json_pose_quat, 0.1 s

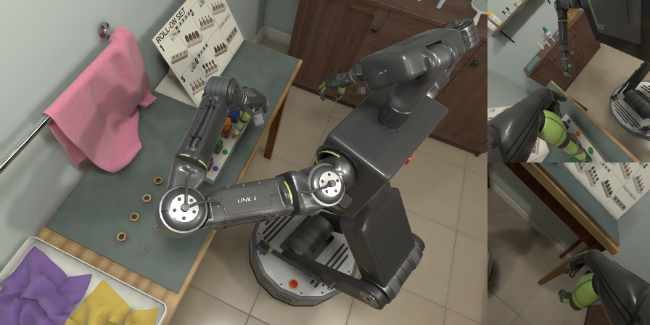R 317 -382 717, 0 0 -100, 87 49 0, 33, tips 15 23 124, 23 71 125, 6 71 125, -10 41 66, -21 39 60. L 318 136 1033, 0 0 -100, 0 100 0, 72, tips 15 12 123, 15 -105 124, 6 -43 74, -10 -40 66, -21 -39 60. Base. Camera -45 611 1836, 31 -39 -87, -71 -70 6
{"right": {"position": [0.317, -0.382, 0.717], "rotation": [0.001, -0.503, -0.864, -0.002], "gripper": 0.033, "thumb": [0.015, 0.023, 0.124], "index": [0.023, 0.071, 0.125], "middle": [0.006, 0.071, 0.125], "ring": [-0.010, 0.041, 0.066], "little": [-0.021, 0.039, 0.060]}, "left": {"position": [0.318, 0.136, 1.033], "rotation": [0.001, 0.002, 1.000, 0.001], "gripper": 0.072, "thumb": [0.015, 0.012, 0.123], "index": [0.015, -0.105, 0.124], "middle": [0.006, -0.043, 0.074], "ring": [-0.010, -0.040, 0.066], "little": [-0.021, -0.039, 0.060]}, "base": [0.000, 0.000, 0.000]}

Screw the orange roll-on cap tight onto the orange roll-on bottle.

{"done": true}
